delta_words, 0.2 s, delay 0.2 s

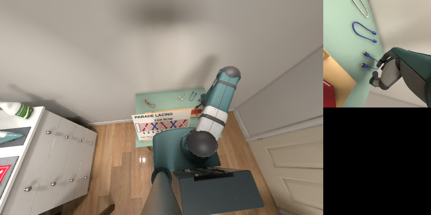R 434 935 550, 50 87 4, -9 0 100, 8, tips 17 30 106, 18 64 108, 6 43 74. Base. Head -6 63. Camera 965, 0 89 45, 100 0 0

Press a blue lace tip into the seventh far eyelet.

R down 5 away 1 tipaway 0 open 1t500498500i500501500m500500500 B500500500
